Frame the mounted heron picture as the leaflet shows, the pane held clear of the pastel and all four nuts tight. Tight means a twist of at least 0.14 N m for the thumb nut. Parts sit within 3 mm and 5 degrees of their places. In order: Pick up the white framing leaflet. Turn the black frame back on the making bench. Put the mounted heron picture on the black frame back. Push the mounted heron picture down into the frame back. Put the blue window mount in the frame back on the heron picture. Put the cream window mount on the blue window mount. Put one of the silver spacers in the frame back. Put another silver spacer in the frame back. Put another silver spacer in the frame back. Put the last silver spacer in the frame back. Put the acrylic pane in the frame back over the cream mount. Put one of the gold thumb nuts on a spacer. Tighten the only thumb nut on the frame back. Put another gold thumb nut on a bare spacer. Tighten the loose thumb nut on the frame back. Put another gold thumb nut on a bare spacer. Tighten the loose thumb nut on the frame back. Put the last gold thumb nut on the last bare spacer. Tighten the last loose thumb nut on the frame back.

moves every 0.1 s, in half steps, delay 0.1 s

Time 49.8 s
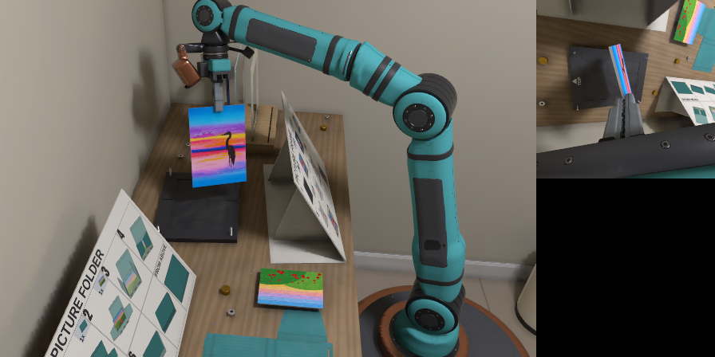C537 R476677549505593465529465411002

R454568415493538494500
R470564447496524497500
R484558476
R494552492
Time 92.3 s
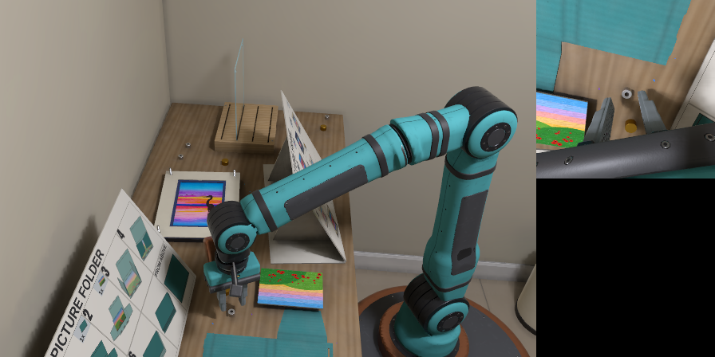C537 R492738446501600499407501463035

R500548504
R501546503
R504530501
hold
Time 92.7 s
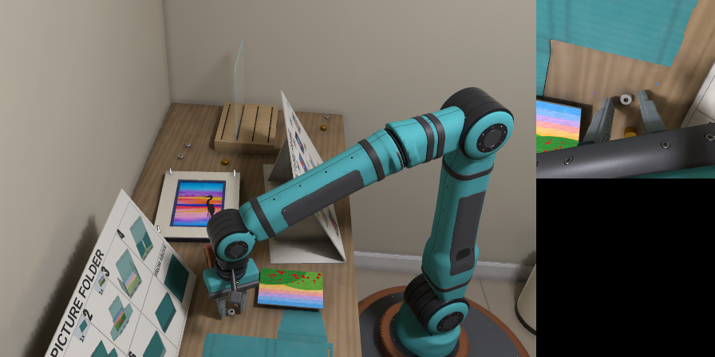C537 R492744446501600499407501463035

hold
R503498499500500500466
hold
hold
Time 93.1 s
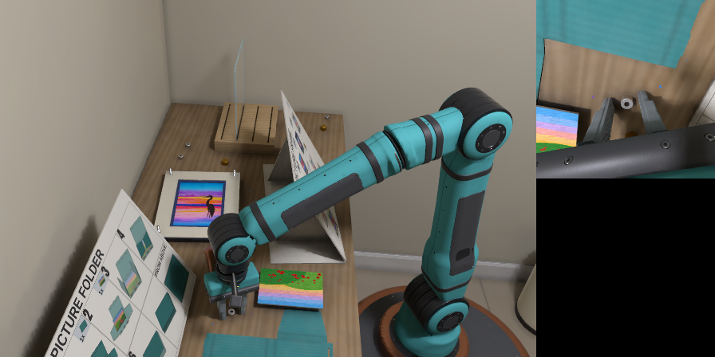C537 R492747446501600499407501463031

hold
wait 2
R501470503
R496442509
R483416532499504502500
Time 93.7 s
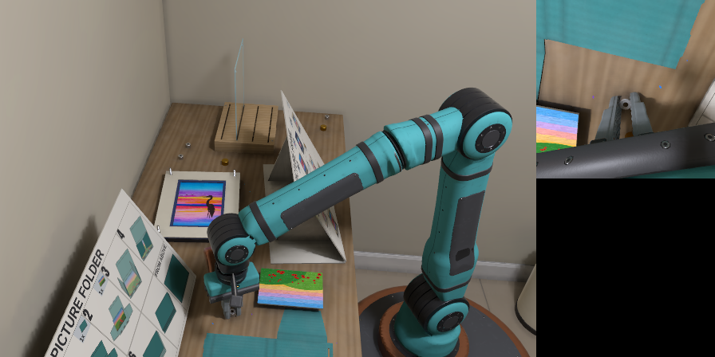C537 R492746446501600499407501463015

R468406558497508501500
R447412587497514501500
R433424605497516501500
R425438616497516501500
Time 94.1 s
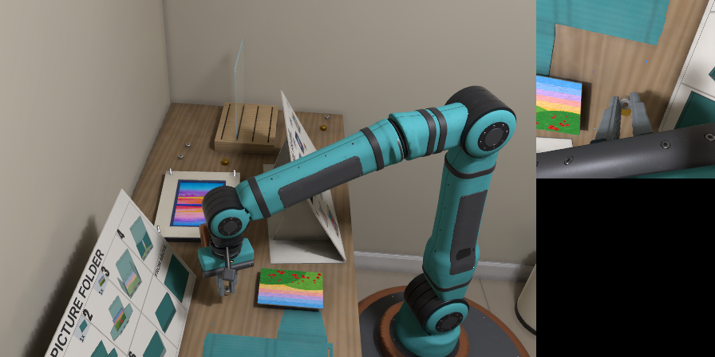C537 R487732454501600498406500467015

R422446622497518501500
R420456626498518501500
R416462630498518501500
R412468633500518502500
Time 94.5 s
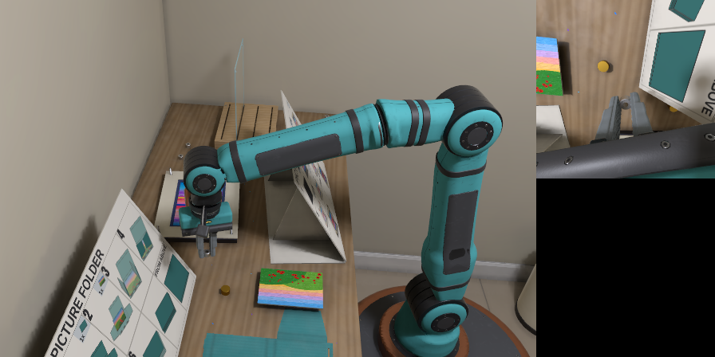C537 R475723473500600496403499476015

R409472634500518500500
R403480630502520500500
R399494619502520498500
R398520595506520499500
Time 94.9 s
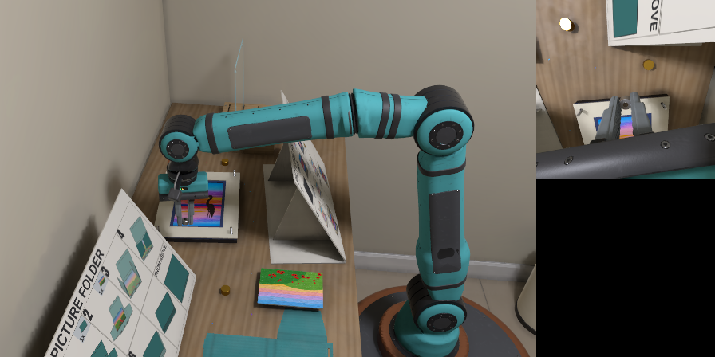C537 R460718494500600495401499486015

R406544568508518499500
R433558537508512499500
R463556514
R486540501
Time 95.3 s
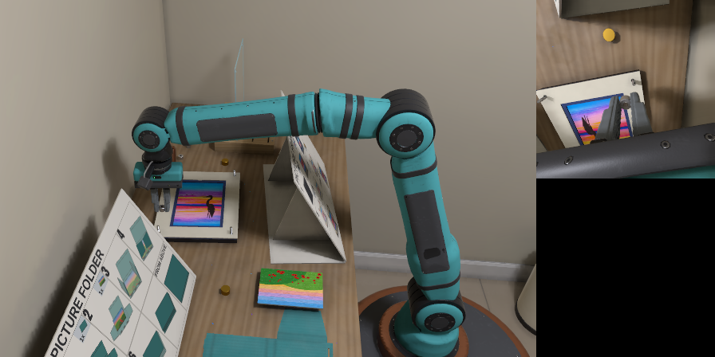C537 R444724508501600498400501496015

R498522498
hold
hold
hold
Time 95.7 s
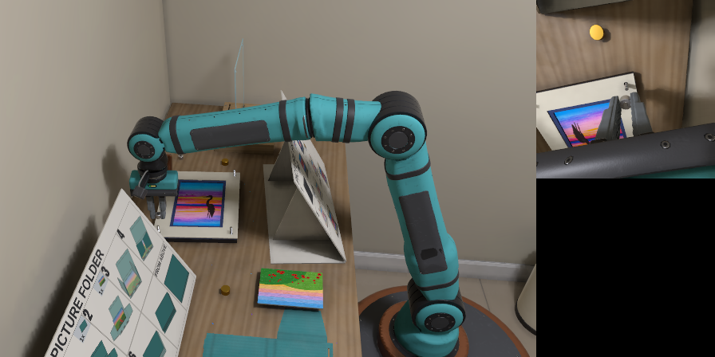C537 R442729508501600499400501497015

hold
R502500498
R500504496
R500508494
R500510494
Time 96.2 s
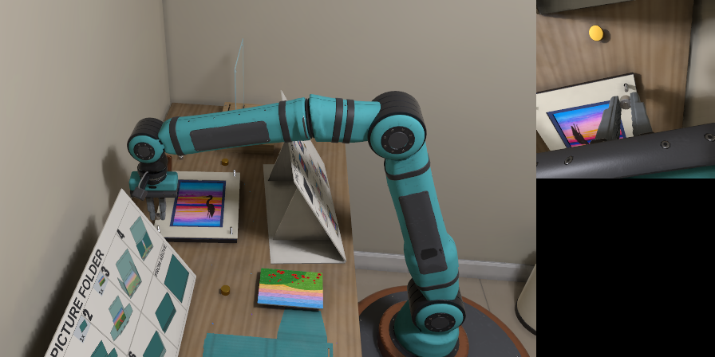C537 R442730507501600499400501497015

R502510496
R502510496
R502510496
R502512496
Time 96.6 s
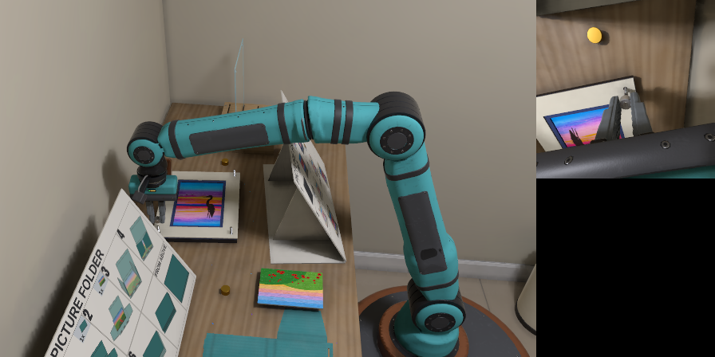C537 R442732507501600499400501497015

R502512498
R502512500
R502510500
R502510500
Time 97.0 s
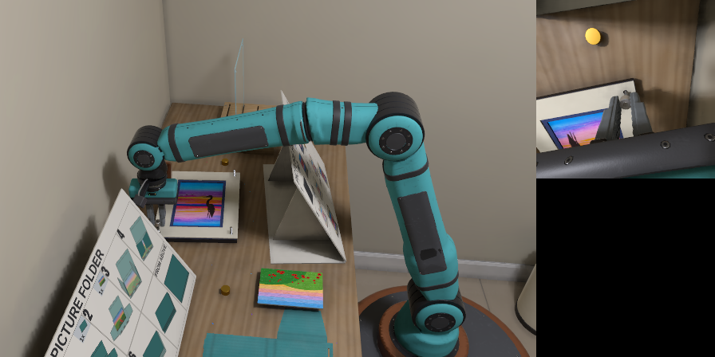C537 R442735506501600499400501497015

R502510500
R502510500
R502510500
R502510500
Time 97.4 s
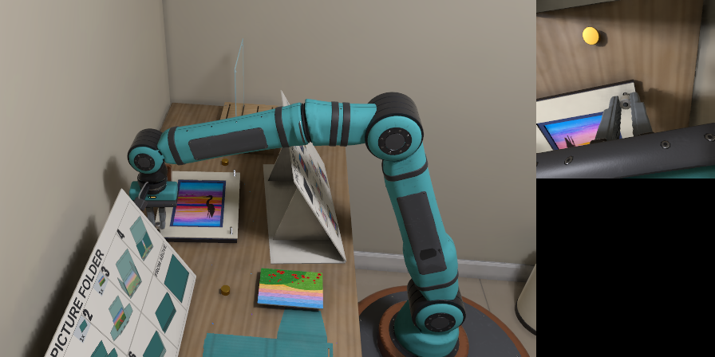C537 R442737506501600499400501497015

R502510500
R502510500
R502512500
R502512500
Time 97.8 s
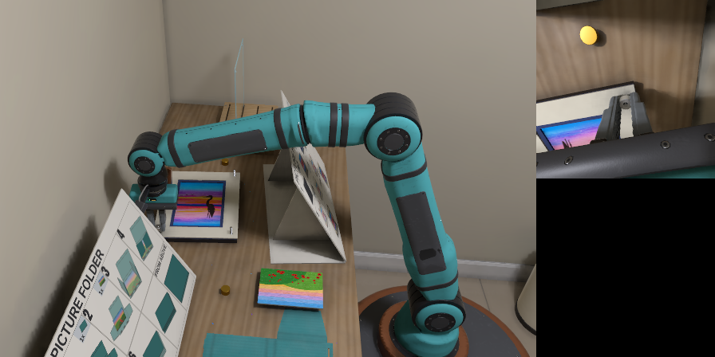C537 R442739506501600499400501497015

R502510500
hold
hold
hold
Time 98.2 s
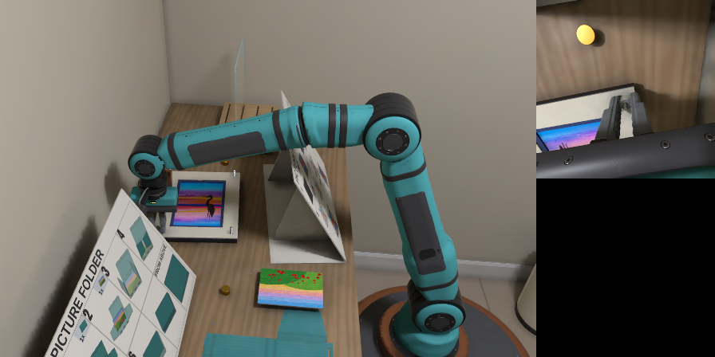C537 R441741506501600499400501497015

hold
R502496500500500500514
R502496500500500500512
hold
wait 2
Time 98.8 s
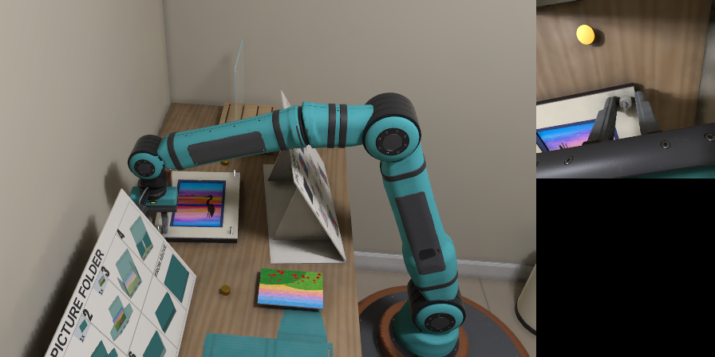C537 R441741506501600499400501497027

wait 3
R504468500
R504440506500500500504
R505412528502502500500
R506406558502504500500
R507420596504506500500
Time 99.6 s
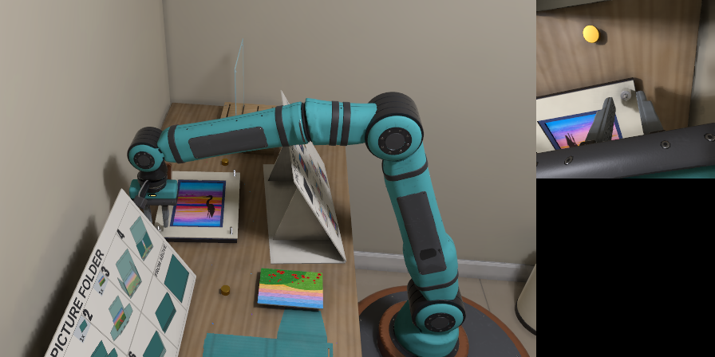C537 R442734508501600499400501497031

R509440626506506500500
R512462646508506500500
R514476656508508500500
R513486660508508498504
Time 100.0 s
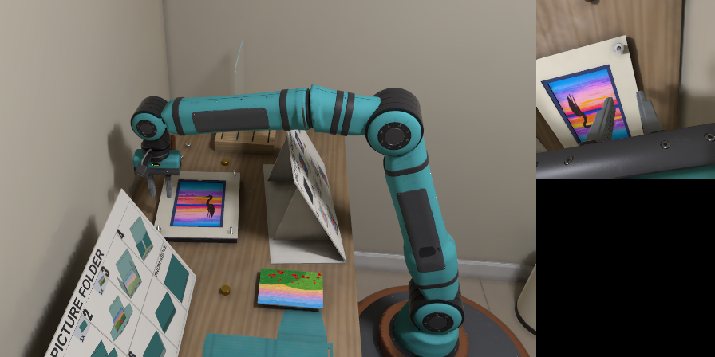C537 R443723526501600502400501501031

R515490662508508498500
R515494662510508500500
R514494662510508500500
R516496661510508499500
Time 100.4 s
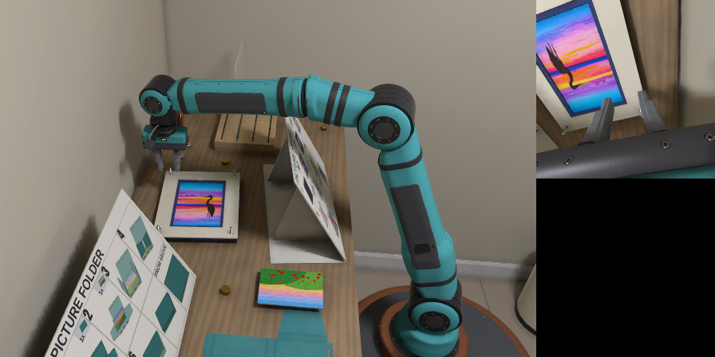C537 R444722552502600505400501505035

R516500663510506499500
R518506663510506499500
R518510663508506499503
R517518661508508499500
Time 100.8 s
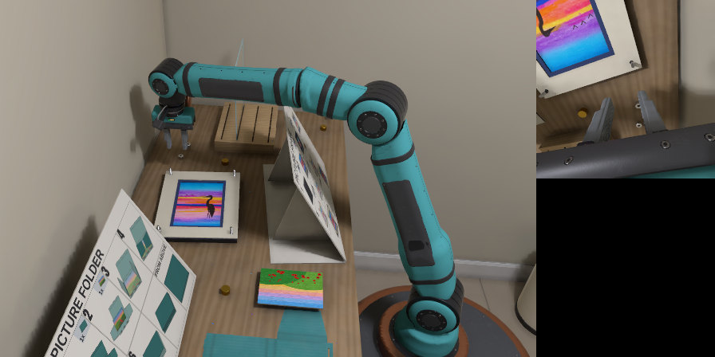C537 R447722578502599510400501509035

R516528655508508501496
R513544637508508501500
R512558611508506501500
R508564572
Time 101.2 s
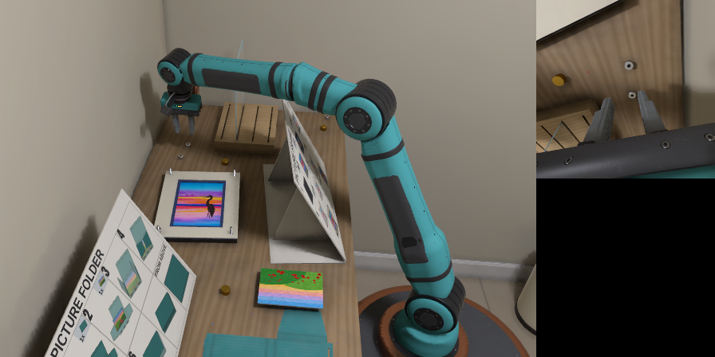C537 R449726603503599514401501513034

R505560538
R504542512
R502524502
R502508500
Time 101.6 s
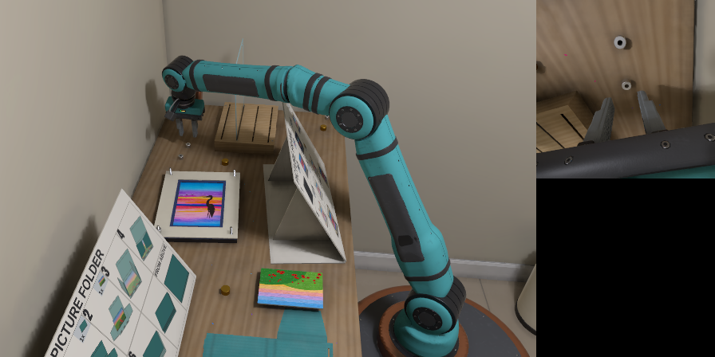C537 R450736612503599516401501515034

hold
hold
hold
R500514500
R498532500
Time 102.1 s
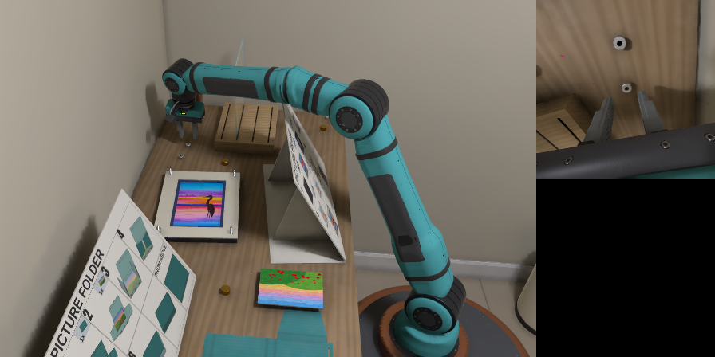C537 R450737612503599516401501515034

R500546500
R502544500
R504528499
R504514499
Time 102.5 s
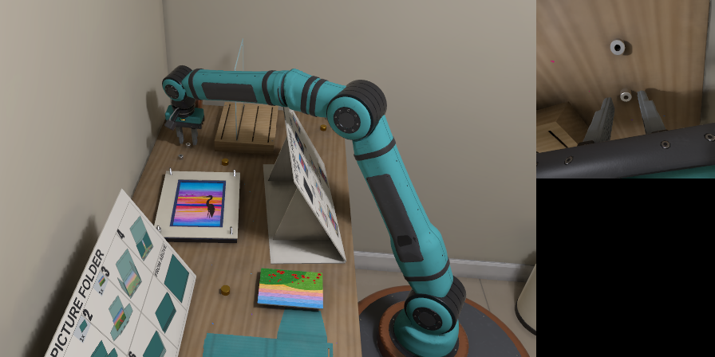C537 R449744613503599516401501515034

hold
R502498500500500500466
hold
hold
